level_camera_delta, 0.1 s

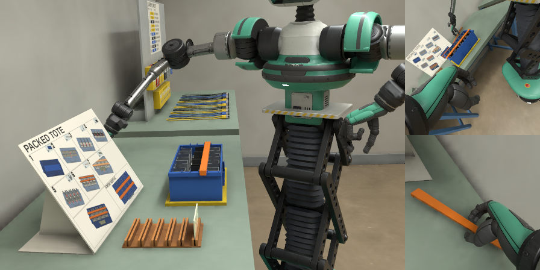R -402 492 1496, -1 100 0, -93 -1 -36, 34, tips 15 22 124, 24 71 125, 6 71 125, -10 40 66, -21 39 59. L 407 337 1101, -1 100 4, 88 3 -48, 23, tips 15 -28 124, 24 -66 125, 6 -66 125, -10 -40 66, -21 -39 59. Base. Camera 507, -1 25 97, 100 4 0

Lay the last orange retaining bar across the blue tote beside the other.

R501503500500500500499t501500500r500500500l500500500 L500500500t500500500i500500500m500500500r500500499l500500500 B500500500
